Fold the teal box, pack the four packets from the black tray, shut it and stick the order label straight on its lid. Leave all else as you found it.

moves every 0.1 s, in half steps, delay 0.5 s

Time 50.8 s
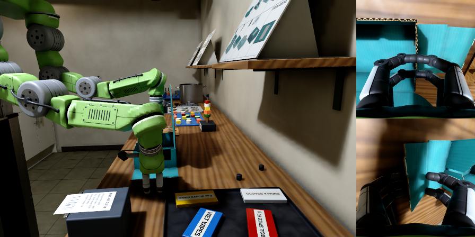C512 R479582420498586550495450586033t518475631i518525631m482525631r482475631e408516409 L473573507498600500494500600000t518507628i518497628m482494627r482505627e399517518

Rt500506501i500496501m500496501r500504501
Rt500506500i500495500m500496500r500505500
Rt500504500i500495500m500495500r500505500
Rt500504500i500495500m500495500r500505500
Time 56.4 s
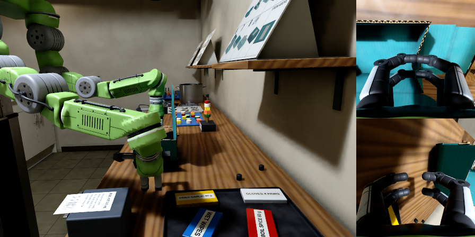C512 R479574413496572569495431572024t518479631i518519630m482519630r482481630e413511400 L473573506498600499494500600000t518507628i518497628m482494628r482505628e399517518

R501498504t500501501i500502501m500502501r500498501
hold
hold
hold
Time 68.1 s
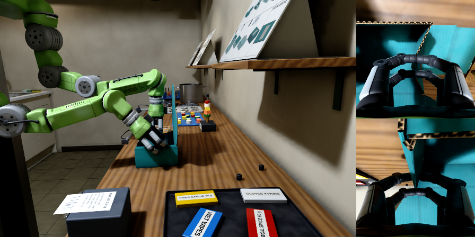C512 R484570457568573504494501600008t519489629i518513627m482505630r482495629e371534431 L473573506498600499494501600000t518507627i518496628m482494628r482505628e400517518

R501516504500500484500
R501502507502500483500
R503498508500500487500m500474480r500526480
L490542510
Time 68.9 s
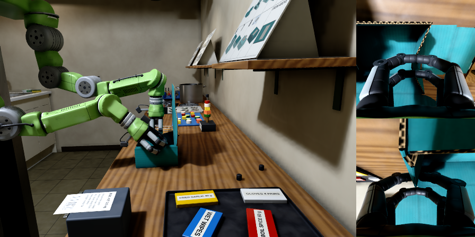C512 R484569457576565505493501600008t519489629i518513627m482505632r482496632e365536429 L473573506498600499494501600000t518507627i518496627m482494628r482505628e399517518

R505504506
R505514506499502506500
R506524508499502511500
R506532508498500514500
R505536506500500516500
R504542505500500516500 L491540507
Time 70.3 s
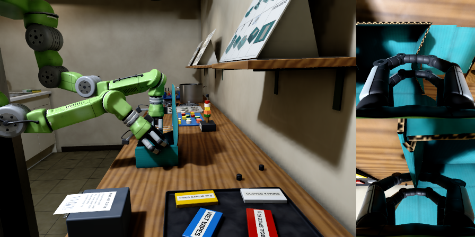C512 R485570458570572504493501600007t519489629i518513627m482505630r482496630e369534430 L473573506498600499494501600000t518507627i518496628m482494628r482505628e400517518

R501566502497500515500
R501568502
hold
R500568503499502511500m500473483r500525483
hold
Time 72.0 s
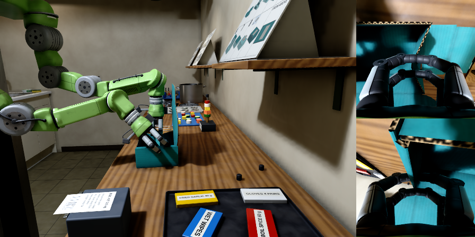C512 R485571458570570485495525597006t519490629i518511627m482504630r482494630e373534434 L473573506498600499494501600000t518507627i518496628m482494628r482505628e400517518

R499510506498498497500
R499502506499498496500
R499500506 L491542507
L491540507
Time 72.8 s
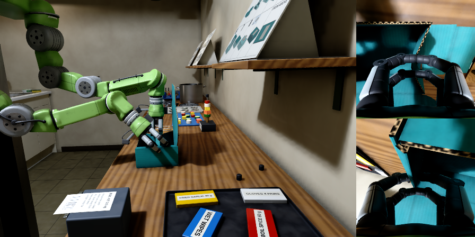C512 R484571458572568485494528596006t519490629i518512627m482504632r482495631e371535433 L473573506498600499494501600000t518507627i518496627m482494628r482505628e399517518

R502504506
R501512504497502502500
R501522504496502508500
R501534504496504511500
R500542503494504512500
R500544503
L491540507
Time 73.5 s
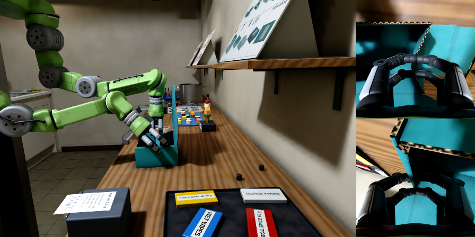C512 R484571458572568485494528596006t519490629i518512627m482504632r482495631e370535433 L473573506498600499494501600000t518507627i518496628m482494628r482505628e399517518

hold
L492542506
hold
hold
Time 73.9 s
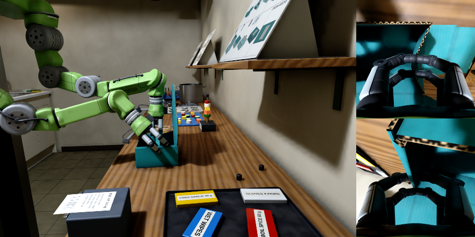C512 R485571458570569482495530595006t519489630i518511627m482504631r482494631e373534434 L473573506498600499494501600000t518507627i518496628m482494628r482505628e400517518

R500548503494502512500 L491542507
R501554502490504516500
R501560502488506520500
R502562503488506520500
R501564502
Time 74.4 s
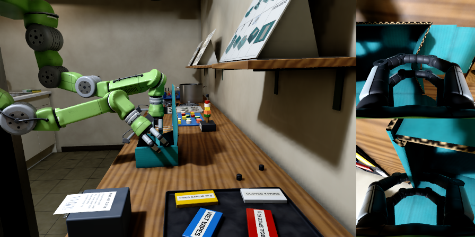C512 R485571458570569482494530595006t519489630i518511627m482504631r482494631e373534434 L473573506498600499494501600000t518507627i518496628m482494628r482505628e400517518

R501562502496502514500
L492544506
hold
hold
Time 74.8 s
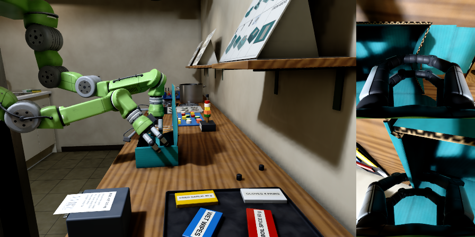C512 R485572458566572477495535594007t519488630i518511627m482503629r482493629e376533436 L473573506498600499494501600000t518507627i518496628m482494629r482505628e400517518

R498556501489500506500
R497552502478498502500
R495552504471498502500
R495550504471500505500
R497550502479500509500
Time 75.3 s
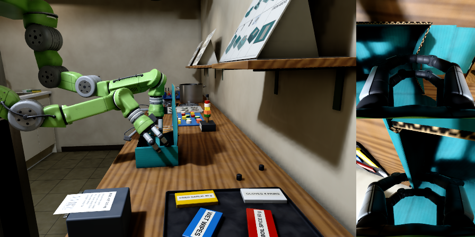C512 R485572458564572475495536593007t519488630i518511627m482503629r482492628e378532437 L473573506498600499494501600000t518507627i518496627m482494629r482505628e400516518

hold
R497548500496500508500
hold
hold
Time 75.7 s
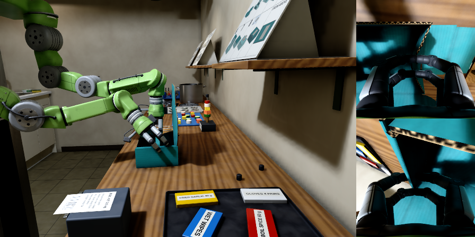C512 R485572459567567468496546589008t519487631i518511626m482502630r482492630e377533439 L473573506498600499494501600000t518507627i518496627m482494628r482505628e400517518

R497540500502500506500 L492514506
R497532500508498504500 L491486505
R499524498512498503500 L497458500m500522485
R499514498512496503500 L502440493498500501500m500522484r500478484
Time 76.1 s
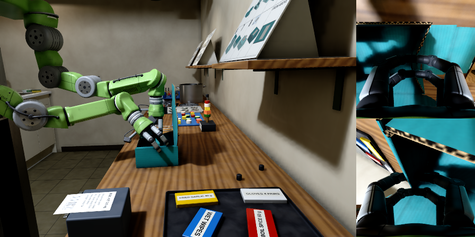C512 R485572459567564463496553585008t519486631i518511626m482502630r482492630e378533440 L473573506498600499494501600000t518507627i518496627m482494629r482505628e400517518

R499508498513498500500 L502458496i500520486
R499502498512498498500 L502486499
R500502500507500499500 Lt501487492
R500502500503500500500 Li500520485
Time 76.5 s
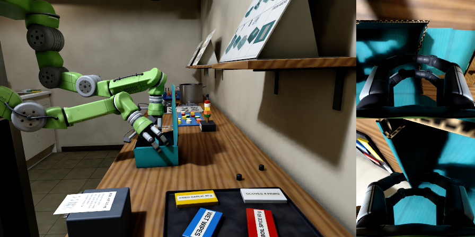C512 R485572459568565466495550587008t519487631i518511626m482502630r482492630e377533439 L471571507496600500494500600000t518507628i518497628m482495630r482505630e399516518

hold
Lt500487491
hold
L497500500
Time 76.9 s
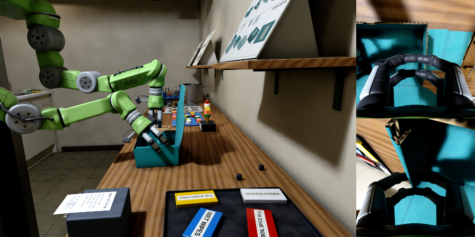C512 R485571459569567474494542591007t519488631i518511627m482503632r482494631e374534436 L472564506495600499494501600000t518507629i518497629m482495630r482505630e400511518

R497506500
R498520497491502505500
R498534497485504507500
R496542495483504508500
R495550497487504510500
R495556494490504513500
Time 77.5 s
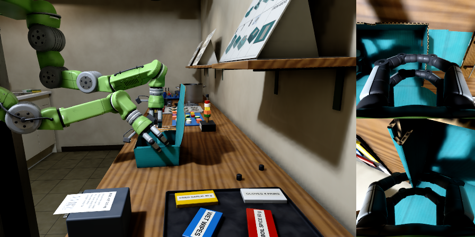C512 R485571459569567474494541591007t519488631i518511627m482503632r482494631e374534436 L472564506495600499494501600000t519507629i518497629m482495630r482505630e400511518

R495562494490504513500
L504504499
R494560492
hold
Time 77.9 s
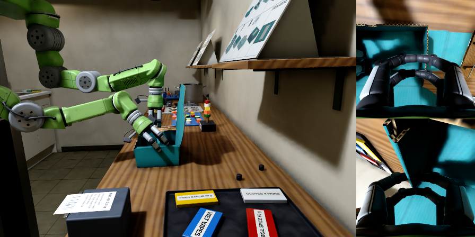C512 R485572459568565467496548587008t519488631i518511626m482503631r482493631e377533439 L471563506495600499494501600000t519507629i518497629m482495630r482505630e400511518

hold
R492560493498506520500
R491558495497510528500
R491560495497512531500
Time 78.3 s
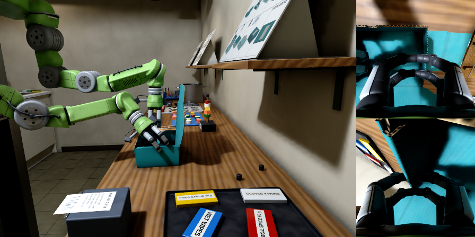C512 R485572459566565463497552585008t519486632i518511626m482502630r482492630e379532440 L471563506496600499494501600000t519507629i518497629m482495630r482505630e400511518

R491560495498512530500
R489560493499510524500t499519486i500490494
hold
hold
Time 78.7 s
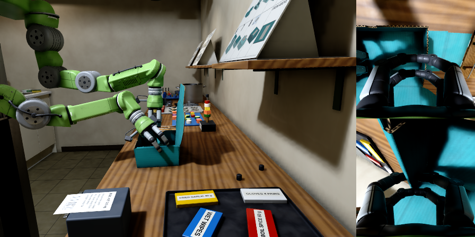C512 R485573459563567461497552585008t519486632i518510626m482502630r482492629e380532441 L471563506496600499494501600000t519507629i518497629m482495630r482505630e400511518

hold
R492542493512492498500
R496524495522484485500
R497514492526486484500
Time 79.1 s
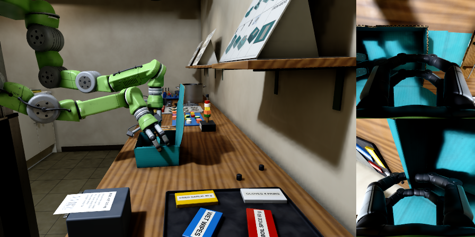C512 R485573459553573457496553585006t518484634i518507624m482501628r482491628e386528445 L471563506495600499494501600000t519507629i518497629m482495630r482505630e400511518

R498508494526492487500
R498504494525496490500
R499498496524496491500
R500498497515498493500
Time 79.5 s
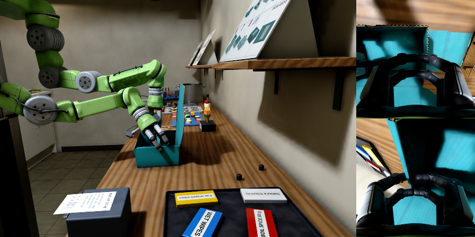C512 R485572460558573463495549587006t518485634i518507624m482501629r482491629e384529443 L472564506495600499494501600000t519507629i518497629m482495630r482505630e400511518

Rt501516488i500489497m500475480r500527480
hold
Re500508500 Le500498500
R497502500500498500500
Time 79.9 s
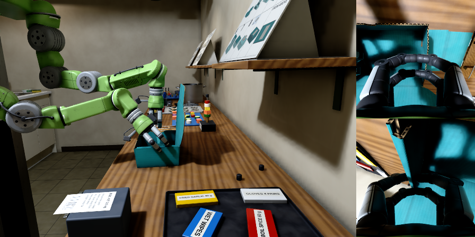C512 R485571459567572480494533594006t518487632i518509623m482504632r482494631e375533436 L472564506495600499494501600000t519507629i518497629m482495630r482505630e400511518

hold
hold
L502506512500500497500
L506510523501498494500t500490494i500514490m500517489r500484489
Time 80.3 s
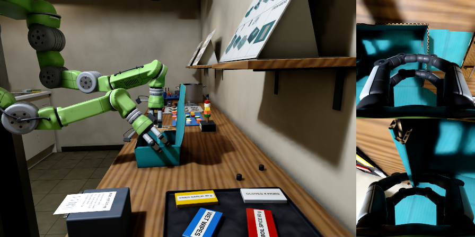C512 R485571459568571483494528596005t519488632i518509623m482504632r482494632e373533434 L472564506495600499494501600000t519507629i518497629m482495630r482505630e400511518

L508514529501496492500t500501499i500499498m500502497r500499497
L508518529501496492500t500502501i500495501m500497500r500504500
L506530521501498494500t500507502i500489502m500491501r500510501
L503542510t500502501i500494502m500496501r500504501
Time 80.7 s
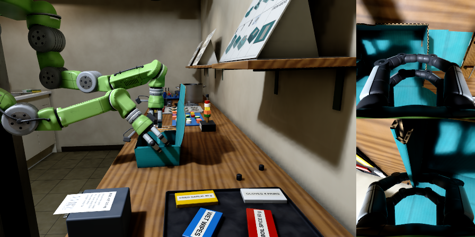C512 R485571459568571484493528596005t519488632i518509623m482504632r482494632e373534434 L472564506495600499494501600000t519507629i518497629m482495630r482505630e400511518

Rt499515489i501489496 L500550503500500497500t500506501i500491501m500492501r500507501
L498548501t500505500i500494500m500494500r500506500
L497530500r500505500
hold
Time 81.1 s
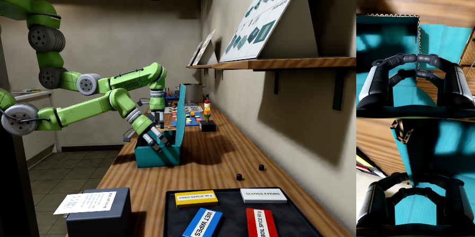C512 R485571459568571484493528596005t519488632i518509623m482504632r482494632e373534434 L474567512500600499492501600000t519509630i518494629m482493630r482508630e399514520

L499500498
Lt500495500i500503500m500503500r500497500
Lt500494500i500505500m500505500r500495500
Lt500494500i500505500m500505500r500495500
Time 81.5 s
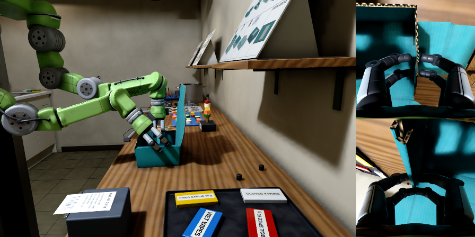C512 R485571459568571484493528596005t518488632i518509623m482504632r482494632e373534434 L475577513501600499492501600015t519516631i518484631m482484631r482516630e398518520

Li500505500m500505500r500495500
Ri501488496 Lt500497500i500505500m500505500r500495500
Lt500497500i500505500m500505500r500495500
Lt500496500i500505500m500505500r500495500
Lt500500499i500502500m500502500r500497500
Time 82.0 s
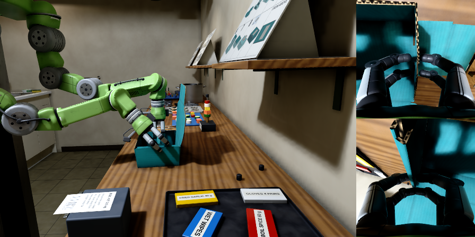C512 R485571459568571484493528596005t518488632i518509623m482504632r482494632e373534434 L475578513501600499492501600011t519513631i518485631m482485631r482515631e398519520

Lt499496496i500509494m500508494r500492494
Lt499490492i500516488m500516488r500484488
Lt500486489i500521483m500521483r500479483
Ri501488495 Li500520485r500480485
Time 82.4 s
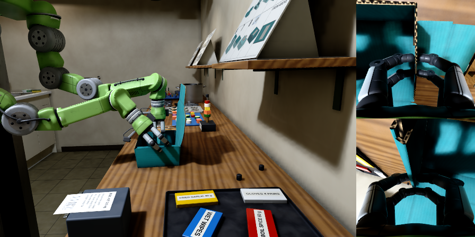C512 R485571459568571484493528596005t518488632i518509623m482504632r482494632e373534434 L475578513501600499492501600002t519509631i518491631m482491631r482509631e398519520

Lt500487491
hold
hold
L499500493
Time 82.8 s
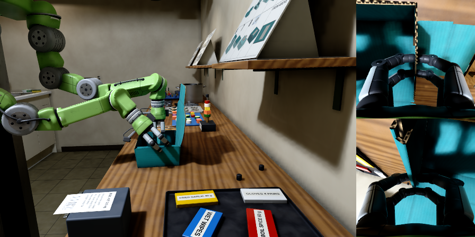C512 R485571459568571484493528596005t518488632i518509623m482504632r482494632e373534434 L475578513501600499492501600000t518508630i518493630m482493630r482507630e398519520

L500502484
L498502478
L497502474
L495502478
L497502487
hold
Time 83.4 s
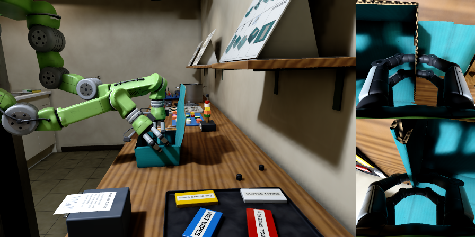C512 R485571459568571484493528596005t518488632i518509623m482504632r482494632e373534434 L475578512501600499492501600000t518507630i518493630m482493630r482507630e398519520

hold
R498504504497500500500 L497502487
R500508503 L498504481
R500510503497500502500 L498502476
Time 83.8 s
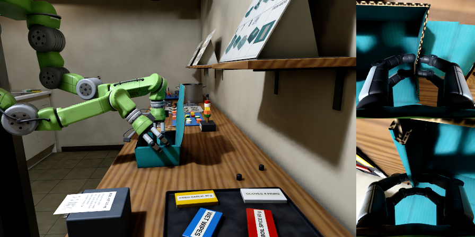C512 R485571459568571484493528596005t518487632i518509623m482504632r482494632e373534434 L475578509501600500491500600000t518508630i518493630m482493630r482509630e398519519

R500514503 L498502476
R498524504491500505500 L499502480i500521483r500477483
R498534504485500507500
R499544506483502508500t501517487i500491497
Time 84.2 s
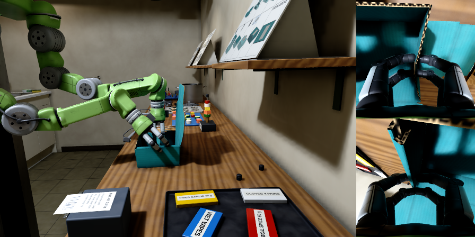C512 R485571459568571483493529595005t518487632i518508623m482504632r482494632e373534434 L475578508501600500491500600000t518508630i518493631m482493630r482509630e398519519

R499548506483502508500
R499548506489502509500
hold
hold
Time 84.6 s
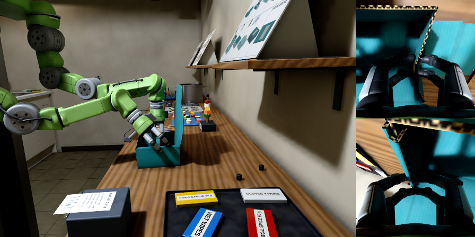C512 R485571459567571479493535593006t518486633i518508623m482503632r482494631e375534436 L474578506501600500491500600000t518508631i518493631m482493631r482510631e398519518

R498544501502500506500 L505500491
R497536500504498505500 L503498500498500501500
R498528497508496504500 L502498512498498501500
R498518494510496503500 L499496521500496500500
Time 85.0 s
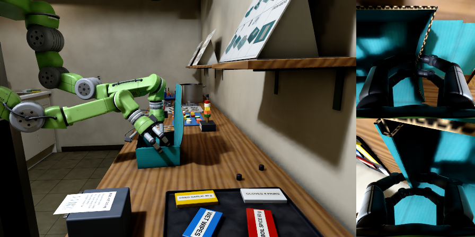C512 R486572459566569472494543590006t519484632i518507623m482503631r482493631e377533438 L474578506502600500491500600000t518508631i518493631m482493631r482510631e399519518

R498508491508496501500t500515491i500493498m500481487r500522487 L499496524t501489493i499516488m499516489r499482488
R498504491516496500500t500505498i500497499m500492496r500508496 L499496518500498500500t500497498i500506497m500506497r500494497
R499500493526498500500t500499501i500499500m500499500r500500499 L499498508t500501501i500499501m500499501r500502501
R499498493537500501500t500498500i500500499m500500499r500499499 Lt500502501i500498501m500498501r500503501
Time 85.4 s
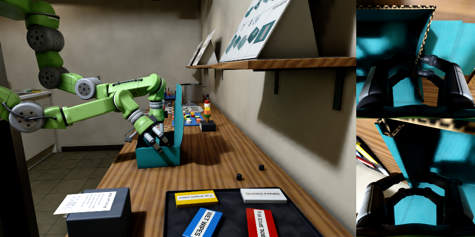C512 R486572459567570474493541591006t519485632i518507623m482503631r482493631e377533437 L474578507501600500491501600000t518508631i518493631m482493631r482509631e398519518

R498496491542500505500t500497500i500501500m500500499r500498500 L497494500t500501500i500499500m500499500r500501500
R499500493537502517500t500497500i500502500m500501499r500498500 L497472502m500499500r500501500
R499508496525502528500t500498500i500502501m500501499r500497500 L498448507500502500500t500502499i500498499m500498499r500502499
R502520499512502541500i500502501m500503499r500495500 L496440511498506501500t500509499i500490499m500492500r500508500
